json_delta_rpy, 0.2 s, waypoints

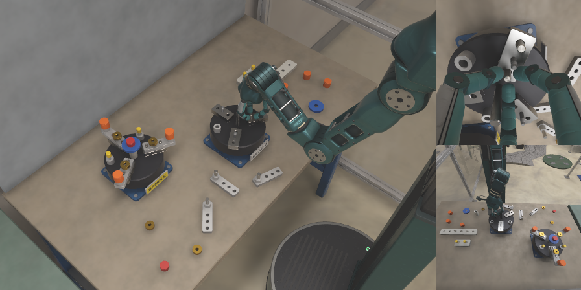R 470 -73 124, 0 0 -100, -62 78 0, 16, tips 0 -16 152, 14 8 152, -14 8 152. Camera 120 824 1221, 28 -53 -80, -88 -48 1

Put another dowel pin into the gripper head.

{"arm": {"position": {"x": 0.0, "y": 0.0, "z": 7.9}, "rotation": {"roll": -0.4, "pitch": -0.3, "yaw": -0.2}, "thumb": {"thumb_x": 0.0, "thumb_y": -0.5, "thumb_z": 0.0}, "index": {"index_x": 0.6, "index_y": 0.5, "index_z": 0.0}, "middle": {"middle_x": -0.8, "middle_y": 0.3, "middle_z": 0.3}}}
